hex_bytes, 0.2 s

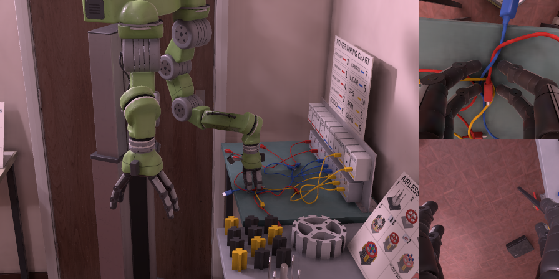R -153 621 1141, 0 100 0, 96 0 -29, 126, tips 18 -74 147, 18 74 147, -18 74 147, -18 -74 147. L 169 897 1797, 7 100 1, -13 0 99, 20, tips 19 18 147, 18 -18 146, -18 -18 147, -18 18 147. Base. Camera 918, 0 37 93, 100 -1 0

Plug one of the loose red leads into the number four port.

800800800800800800000800800800800800800800800800800800800809806820800800800D87800800800800800800800800800800800800800800800
